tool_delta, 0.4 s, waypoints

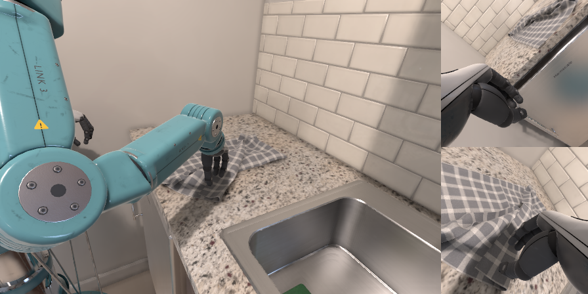R -1 365 536, 0 100 0, 40 0 92, 35, tips 15 22 124, 21 72 126, 4 72 125. L -453 368 722, 16 98 7, -90 18 -41, 10, tips 15 -34 124, 21 -59 125, 4 -60 125. Camera 1324, 2 46 89, 100 -5 0

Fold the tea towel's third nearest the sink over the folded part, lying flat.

R501502524501499506500t500500500i500500500m500500500 L500500500500500500501t500500500i500500500m500500500
